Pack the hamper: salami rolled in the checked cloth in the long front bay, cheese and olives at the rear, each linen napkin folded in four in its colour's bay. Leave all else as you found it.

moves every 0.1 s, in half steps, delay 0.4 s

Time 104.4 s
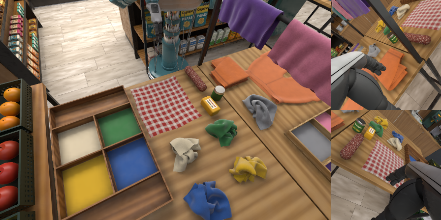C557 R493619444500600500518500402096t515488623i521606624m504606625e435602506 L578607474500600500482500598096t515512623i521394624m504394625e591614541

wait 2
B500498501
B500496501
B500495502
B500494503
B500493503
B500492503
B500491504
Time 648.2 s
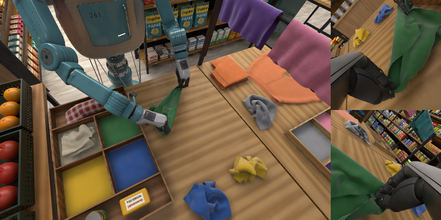C557 R504646313533594491591466476000t515543624i523550625m503547624e407596360 L525647378500600500458500591000t512461624i521451625m505451624e513624467

hold
R501510502501500502500 L500510500500502500500
R502518508 L499520498
R504522512502500504500 L498526496
R503522510500500504500e510494502 L498524496497500499500
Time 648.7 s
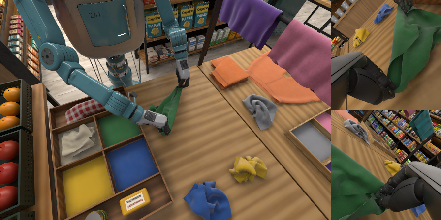C557 R504646313533594491591466476000t515543624i523550626m503547624e408596360 L525647378500600500458500591000t512461624i521451625m505451624e514624468

R503512505 L499514498
L499504498500500500500
hold
hold
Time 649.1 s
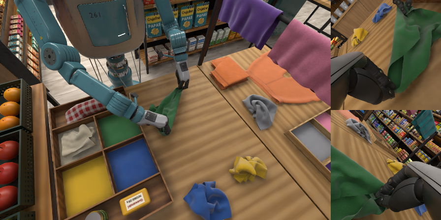C557 R505650315531595492592468475000t515543624i523550626m503547624e410595361 L525651377500600500458500591000t512461624i521451625m505451624e512625469

hold
Rt503525488i496483492m502493496
Rt502512494i497495497m501504499
Rt501488500i499515501m500520502
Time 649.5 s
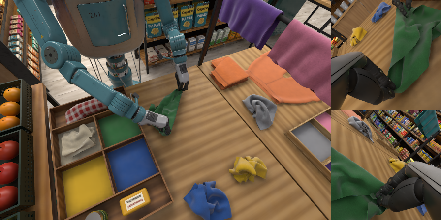C557 R505651315530595491592468476000t515543624i523550626m503547624e410595361 L525652377500600500458500591000t512461624i521451625m505451624e512625469

Rt501473501i500529501m500529501
Rt501468501i499524499m500525500
Rt500480500i499516499m501516499
Rt500493500i500505499m500506500
Rt500499500
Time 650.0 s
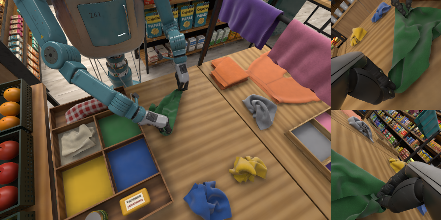C557 R505651315530595491592469476005t515539623i522558626m504559625e410595361 L525652377500600500458500591000t512461624i521451625m505451624e512625469

Rm500499500
Rm500499500
Lt506473488
hold
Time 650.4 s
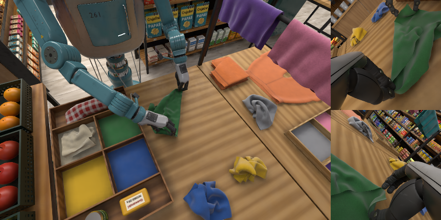C557 R505651315530595491592468476051t515514624i521579625m504580625e410595361 L525652377500600500458500591000t512461624i521451625m505451624e512625469

hold
hold
hold
hold
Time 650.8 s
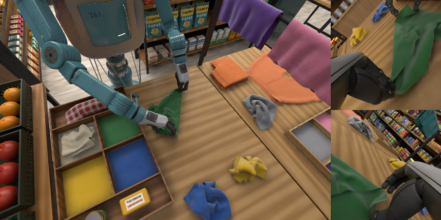C557 R505651315530595491592468476050t515514624i521579625m504579625e410595361 L525652377500600500458500591000t512461624i521451625m505451624e512625469

hold
hold
hold
hold
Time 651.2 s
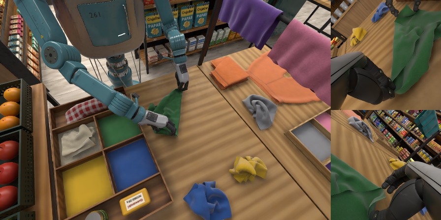C557 R505651315530595491592468476050t515514624i521579625m504579625e410595361 L525652377500600500458500591000t512461624i521451625m505451624e512625469

R497488499501500502500
R496472500502500504500
R493454499502500504500
R490444503503500505500
R489446506503500505500
R488454506503500505500
R487464509503502505500
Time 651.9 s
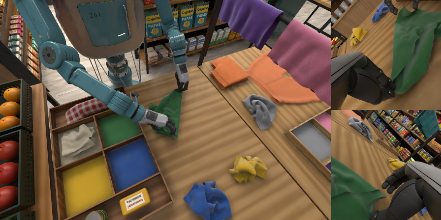C557 R504647315529595492592470475050t515514624i521579625m504579625e407594358 L525652377500600500458500591000t512461624i521451625m505451624e512625469

R486474512502504508500
R483482515502506508500
R483484520505506509500
R481486528505506509500
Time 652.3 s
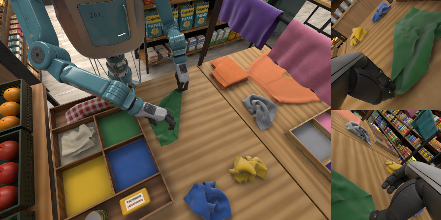C557 R502637316526596494593474475050t515514624i521579625m504579625e403592355 L525652377500600500458500591000t512461624i521452625m505451624e512625469

R480486531503506510500
R478488536503506510500
R477488542505506509500
R475488547505506509500
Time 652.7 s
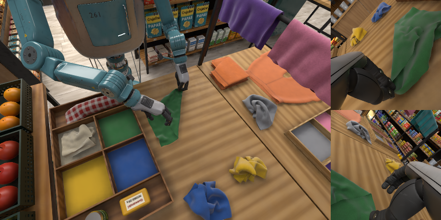C557 R498632320520598495593480471050t515514624i521579625m504579625e399592353 L525652377500600500458500591000t512461624i521452625m505451624e512625469

R474490550504506512500e482500496
R474492554504506512500e485502497
R471494558505506509500e486506498
R470496563505506509500
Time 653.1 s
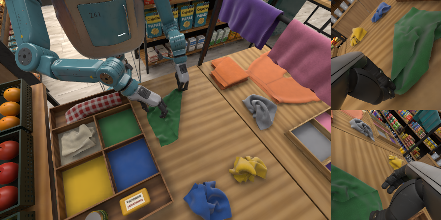C557 R493629329512599496593487465050t515514624i521579625m504579625e393593352 L525652377500600500458500591000t512460624i521452625m505451624e512625469

R470496563503506510500
R476498553503504510500
R482500539504502507500
R491500521
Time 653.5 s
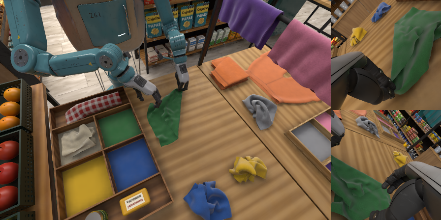C557 R486627341505600499592495460050t515514624i521579625m504579625e389594352 L525652377500600500458500591000t512460624i521452625m505451624e512625469

hold
hold
hold
hold
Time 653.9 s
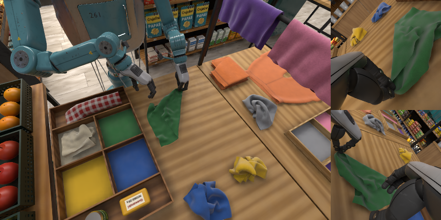C557 R481627351500600500591500458050t515514624i521579625m504579625e388596353 L525652377500600500458500591000t512460624i521452625m505451624e512625469

R502508504500506500500t500503500i500497500m500497500
R505518504500512500500t500505500i500495500m500495500
R508528507500518500500t500505500i500495500m500495500
R508536507499524498500t500505500i500495500m500495500
R509542509499526498500t500504500
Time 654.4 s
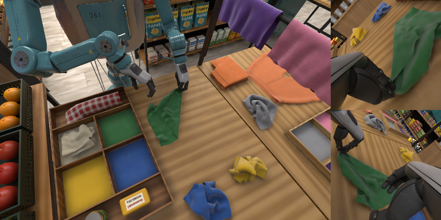C557 R481627351500600501590501457050t515514624i521579625m504579625e389596353 L525652377500600500458500591000t512460624i521452625m505451624e512625469

R509542509498526501500t500505499i500496499
R511540508498526501500t500501500i500499500
R509540509500524500500t500506499i500496499m500497499
R508532507499520498500t501512498i500491499m500495499
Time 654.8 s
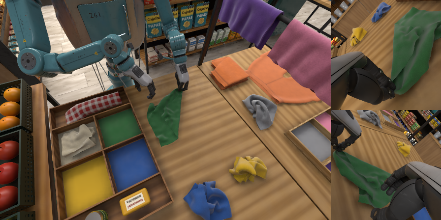C557 R483634353500600501583500444038t515520624i521573625m504573625e391601357 L525652377500600500458500591000t512460624i521452625m505451624e512625469

R505522504499514498500t500499500i500501500m500501500
R504512503500508500500m500502501
hold
R500500500
